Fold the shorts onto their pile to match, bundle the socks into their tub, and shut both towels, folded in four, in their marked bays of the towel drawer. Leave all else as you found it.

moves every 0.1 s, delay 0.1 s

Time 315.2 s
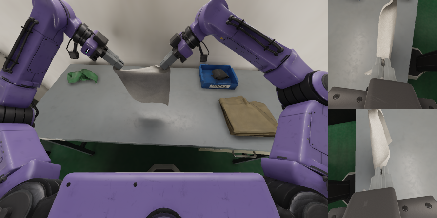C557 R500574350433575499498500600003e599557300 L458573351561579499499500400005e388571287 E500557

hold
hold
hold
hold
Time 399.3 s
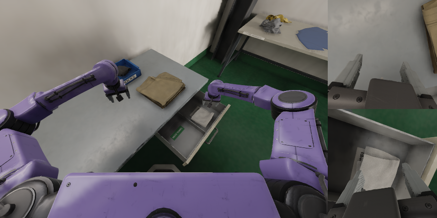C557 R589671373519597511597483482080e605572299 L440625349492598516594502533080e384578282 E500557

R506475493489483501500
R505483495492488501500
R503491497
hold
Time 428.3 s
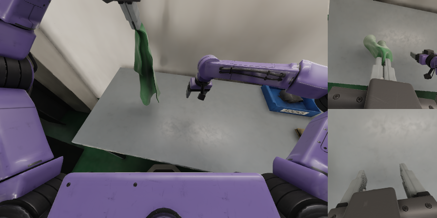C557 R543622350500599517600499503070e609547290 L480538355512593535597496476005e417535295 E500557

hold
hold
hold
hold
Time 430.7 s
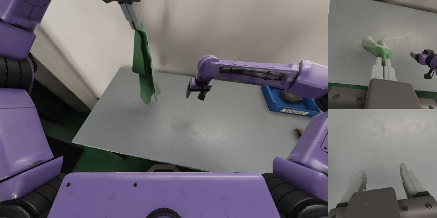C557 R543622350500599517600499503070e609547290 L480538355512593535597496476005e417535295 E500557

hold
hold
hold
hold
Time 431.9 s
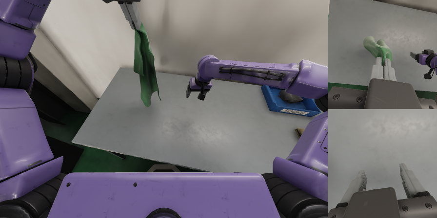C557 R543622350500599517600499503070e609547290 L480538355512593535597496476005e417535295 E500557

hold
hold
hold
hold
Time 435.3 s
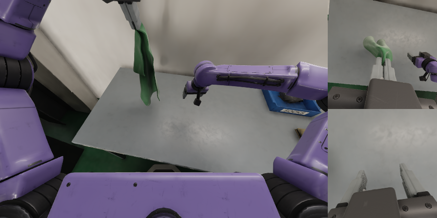C557 R536622349497594534600501505073e608546290 L480538355512593535597496476005e417535296 E500557

R469504496521496504494
R470505497521496504500
R469506496521496504500
R469505496521496503500
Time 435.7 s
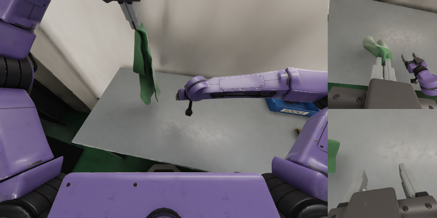C557 R526624348492583555599503510067e605546293 L480538355512593535597496476005e417535295 E500557

R469505495521497503500e482508517
R470505496521498503500e478513520
R470505497521498503497
R471506497522499502500
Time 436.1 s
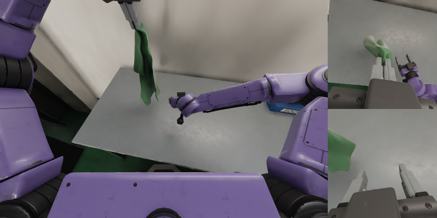C557 R516626347488568573599503513064e598550299 L480538355512593535597496476005e417535296 E500557

R472507497522499502500
R471508497522500501500
R471508498522500501500
R470509498522500502500
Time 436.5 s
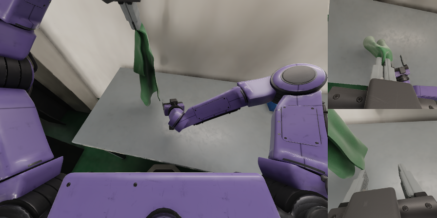C557 R507628347487548587599501514064e585557306 L480538355512593535597496476005e417535296 E500557

R470510498522499502503
R471511498522499502500
R473510497520500501495
R480507497515500501500
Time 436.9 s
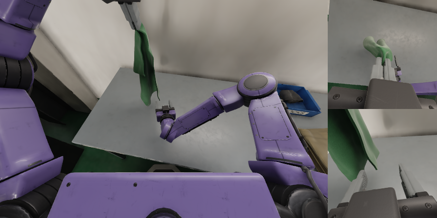C557 R497632346486525596599500514062e572569311 L480538355512593535597496476005e417535295 E500557

hold
hold
L501499500501501500500
hold
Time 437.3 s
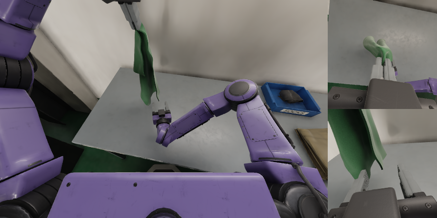C557 R494632345486518597599499514062e569574311 L480538355512593535597496476005e417535296 E500557

hold
L500500500500500500500
hold
L500500499
hold
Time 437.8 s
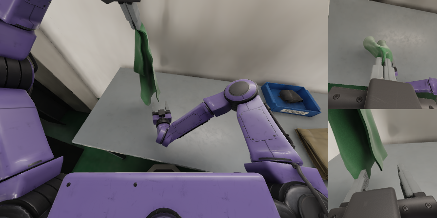C557 R494632345486518597599499514062e569574311 L480538355513593535597496476005e417536296 E500557

hold
hold
hold
hold
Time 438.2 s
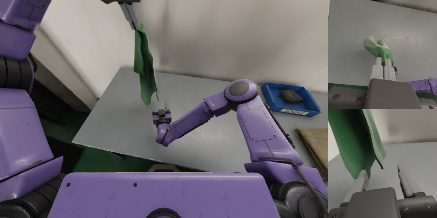C557 R494632345486518597599499514062e569574311 L480538355513593535597496476005e417536296 E500557

hold
hold
hold
hold
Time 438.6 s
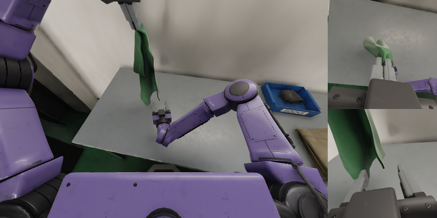C557 R494632345486518597599499514062e569574311 L480538355513593535597496476005e417536296 E500557

hold
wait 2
R499500509500500500503
R497501517500500500496
R496501525
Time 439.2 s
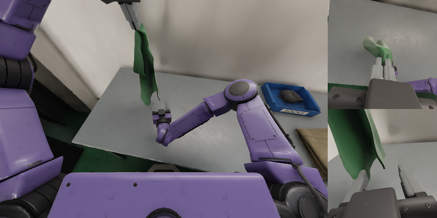C557 R494632348486518597599499514062e568573311 L480538355512593535597496476005e417536296 E500557

R495501526500500500494
R495501526
R495501524
R496500518
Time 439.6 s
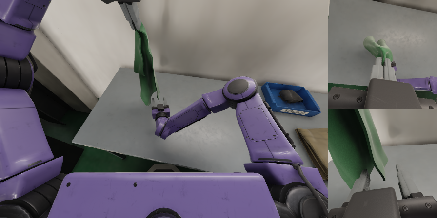C557 R492633356486517597599499514056e566571311 L480538355512593535597496476005e417536295 E500557

hold
hold
hold
hold
R499501500500500500484
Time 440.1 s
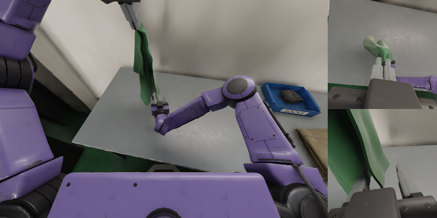C557 R492633359486518597599499514056e565570311 L480538355513593535597496476005e417536296 E500557

R497502500
hold
hold
hold
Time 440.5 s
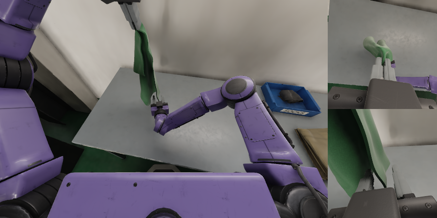C557 R491633359486518597599499514040e564570311 L480538355513593535597496476005e417536295 E500557

hold
hold
hold
hold
R500500500500500500460
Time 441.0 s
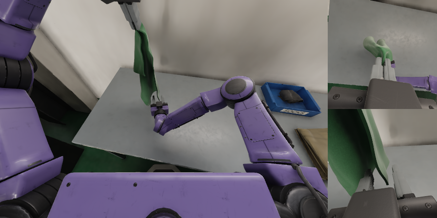C557 R491633359486518597599499514040e564570311 L480538355513593535597496476005e417536295 E500557

hold
hold
hold
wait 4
R507493497496498494500 L496506498499503501500e496508503
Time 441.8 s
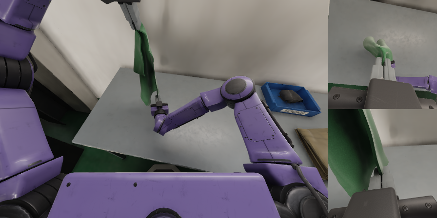C557 R491634359486518597599499514006e564571311 L480538355513593535597496476005e417536296 E500557

R514486493492496489500 L492514497498505501500
R520480490488495485500 L489520495498507502500
R523479489487495484500 L489522494498508502500
R524478489487495484500 L488522493498508503500
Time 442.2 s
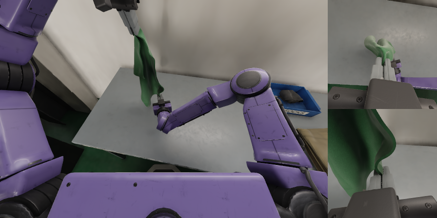C557 R496629356485530594597487520006e570558310 L477544354513594533595497469005e413540296 E500557

R524478488487495484500 L489523493497508503500
R524478488487495484500 L489522493497508503500
R523479488487495484500 L490522493497508502500e486516500
R524480487487494484500 L490522492497508502500e487517500
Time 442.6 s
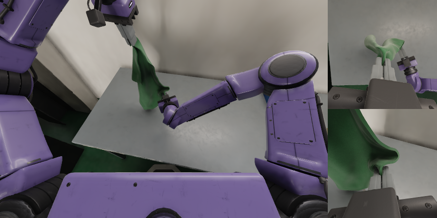C557 R504622352486546588592474528006e579544304 L473551352513595529592499461005e408544296 E500557

R524481487487494484500 L489523492497508503500
R524482486487494483500 L490523492497508503500
R524483487487495483500 L491523492497509503500
R525484486487495483500 L491523492497508502500
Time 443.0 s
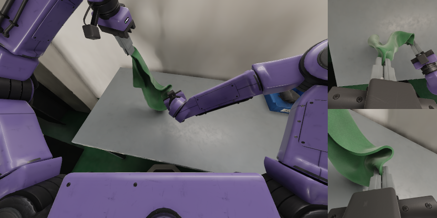C557 R512616348490560580584462539006e586533295 L470558349513596524588500452005e403549295 E500557

R525485485487495484500 L491523491497508502500
R525487485487493486500e524485476 L491523491497508502500e489516498
R525487485487490488500e529492477 L492523491497509503500e491517497
R524488485486488490500e534498476 L492523491498509503500e490517498
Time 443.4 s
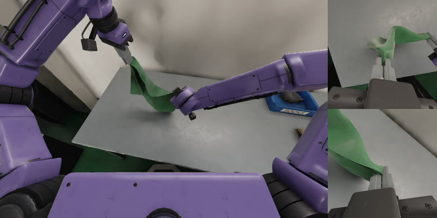C557 R521612343495572570573455551006e594527287 L467566346513597520583501444005e400555295 E500557

R523488485486486491500 L493524492498509503500e490516497
R523488484486486492500 L493525491498509502500e489518496
R523487482486485493500 L493526490497509502500
R523487481486486493500 L493525489497509502500
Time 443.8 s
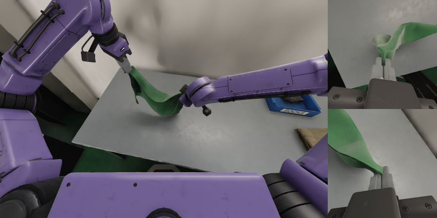C557 R528608338493582557560458568006e605528279 L465575343512598517577502436005e396560293 E500557

R523488481486485493500 L493524488497509502500
R523488481486485492500 L493524488497509502500
R524489481486485492500 L494525487497509502500
R524490480486485492500 L494525488497509502500e492518495
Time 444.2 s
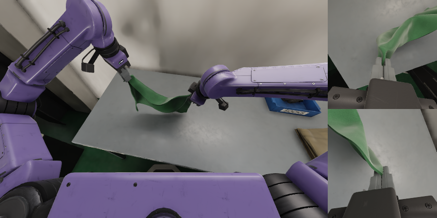C557 R536604331492590542544465583006e614531272 L463583339511599512570501428005e392565291 E500557

R524491480486485493500 L495526488498509502500
R524491479486485493500 L495526489498509503500
R524492478485485493500 L495526488498509503500
R525493478485486492500 L495526488497509503500
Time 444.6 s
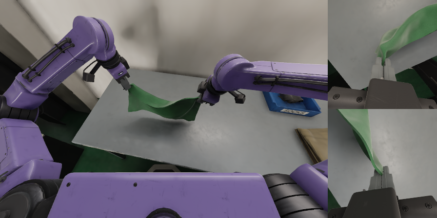C557 R545601324493596527526476593005e620535267 L461592336509599509562501421005e390570289 E500557

R524494479486486493500 L496525487497509502500
R517496485490490495500 L497518491
Re503504499
hold
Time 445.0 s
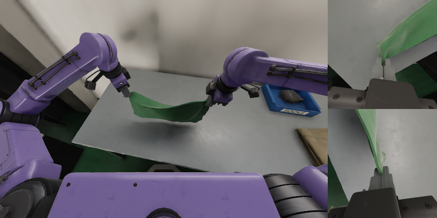C557 R551599318496599514513486598005e622537264 L460598332508599506556500417005e388574288 E500557

hold
hold
hold
hold
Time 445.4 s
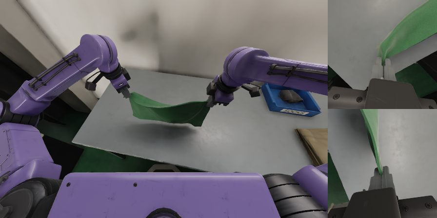C557 R551600318497599513513487598005e622537265 L460599332508599506556500417005e388574287 E500557

L500500500500501500500
hold
hold
hold
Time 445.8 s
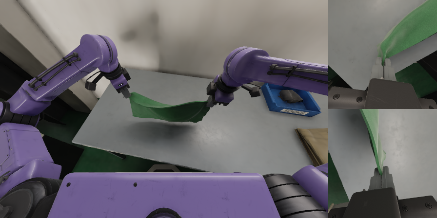C557 R551600318497599513513487598005e622537265 L460599332508600506555500416005e388574288 E500557

hold
hold
hold
hold
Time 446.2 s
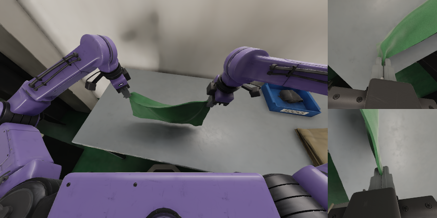C557 R551599318497599514513487598005e622537265 L460599332508599506555500416005e388574288 E500557

hold
hold
hold
hold
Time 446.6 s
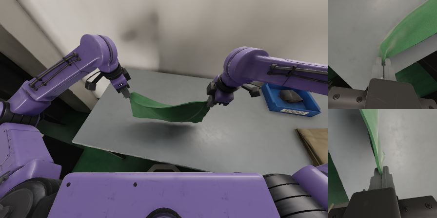C557 R551599318497599514513487598005e622537265 L460599332508599506555500416005e388574288 E500557

hold
hold
hold
hold
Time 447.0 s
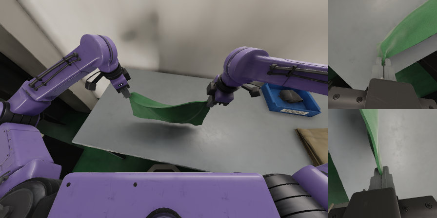C557 R551599318497599514513487598005e622537265 L460599332508599506555500416005e388574288 E500557

hold
hold
hold
hold
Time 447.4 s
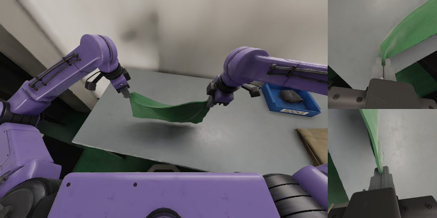C557 R551599318497599514513487598005e622537265 L460599332508599506555500416005e388574288 E500557

hold
hold
hold
hold
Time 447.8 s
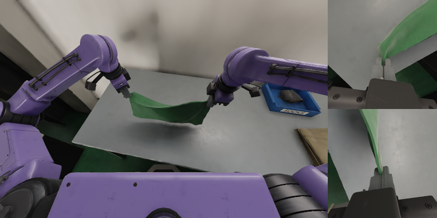C557 R551599318497599514513487598005e622537265 L460599332508599506555500416005e388574288 E500557

hold
hold
hold
hold
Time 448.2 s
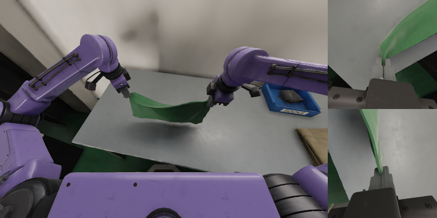C557 R551599318497599514513487598005e622537265 L460599332508599506555500416005e388574288 E500557

hold
hold
hold
hold
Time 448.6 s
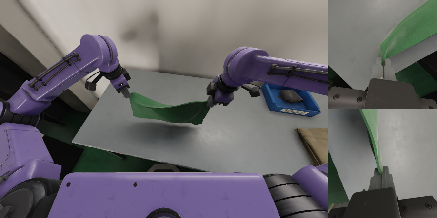C557 R551599318497599514513487598005e622537265 L460599332508599506555500416005e388574288 E500557

hold
R501501499499500499500 L498501499497494502500
R501503498 L497503499494488505500e505494506
R502505498498500499500 L496504498491484506500
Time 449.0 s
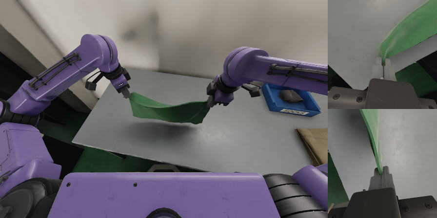C557 R551600318498599513513487598005e622537265 L460599332506600503559499420005e389573288 E500557

R502506497 L496505498490483507500
R502506497498500500500 L496505498490482507500
R501505497498500500500 L496504498490482507500
R501504497498500500500 L496504498490482507500
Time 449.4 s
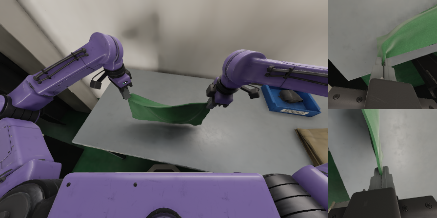C557 R552602317498599511513489599005e622537265 L458601332499600492575496433005e391568290 E500557

R501504497498500499500 L496504498490482507500
R501505497498500499500 L496505498490482507500
R502505497498500499500 L496504498490482507500
R502505497498500500500 L497504498490482507500e510488506
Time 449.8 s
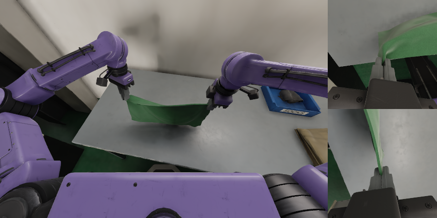C557 R552603316499600509513492599005e622537266 L457603331494598480587495451005e394563292 E500557

R502504497498500500500 L498503498490483507500e510490506
L499502498493488505500
L499501499
L499500500499497501500
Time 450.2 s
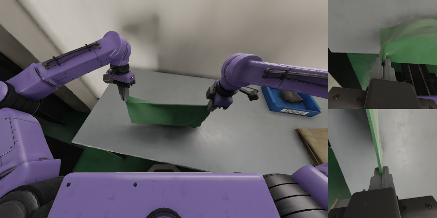C557 R553604316499600507513493599005e622538266 L456603331492595470594497465005e396560294 E500557

hold
hold
hold
hold
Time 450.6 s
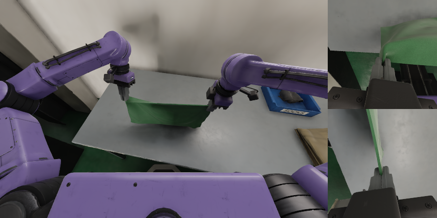C557 R553604316499600507513493599005e622538266 L456603331492595470594497466005e397560294 E500557

hold
R500500500 L500501500
hold
hold
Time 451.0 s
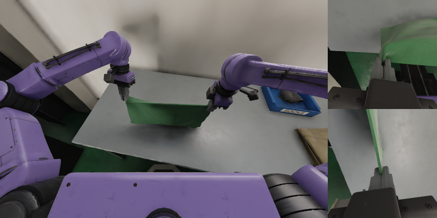C557 R553604316499600507513493599005e622538266 L456604331492595470594497466005e397560294 E500557

hold
hold
hold
hold
hold
